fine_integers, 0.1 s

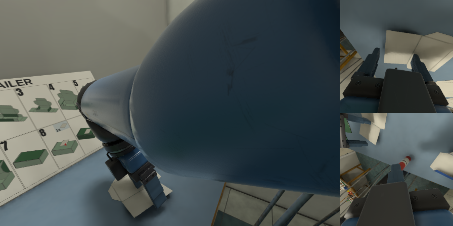R 353 -50 127, -30 46 -84, 46 -70 -55, 0. L 314 157 33, -17 -25 -95, 98 1 -18, 76. Base. Camera 70 285 321, 73 -58 -35, -63 -78 -2
35317,-5017,12653,-24681,-7434,2162,0,31400,15707,3295,21161,21947,-4678,7612,0,0,0

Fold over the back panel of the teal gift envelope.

35418,-5032,12565,-24685,-7429,2170,108,31014,15393,2142,21840,22136,-445,7612,2,-2,-2
